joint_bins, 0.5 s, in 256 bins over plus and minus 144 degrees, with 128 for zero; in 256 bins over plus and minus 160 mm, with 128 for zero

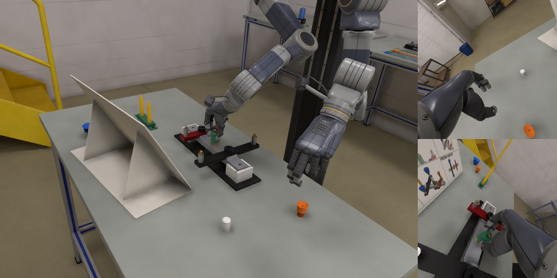R joints 95 -52 -95 63 -88 -91 114, 381 -5 89, 0 0 -100, -2 -100 0, 19, tips 15 27 124, 24 61 125, 7 62 125, -10 43 56, -22 42 51. L joints 70 12 -37 109 18 -82 -14, 422 399 195, 0 0 -100, -97 -24 0, 44, tips 15 -17 124, 23 -76 126, 6 -76 125, -10 -40 66, -21 -39 59. Torso joints 770. Base. Camera 962 792 635, -50 -71 -50, -83 55 5

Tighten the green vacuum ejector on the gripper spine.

129 128 128 127 128 127 130 13 127 119 131 129 133 130 128 133 131 128 128 128 128 128 128 128 128 128 128 128 128 128 118 128 128 128 128 128 128 128 128 128 128 128 128 128 128 128 128 128 128 128
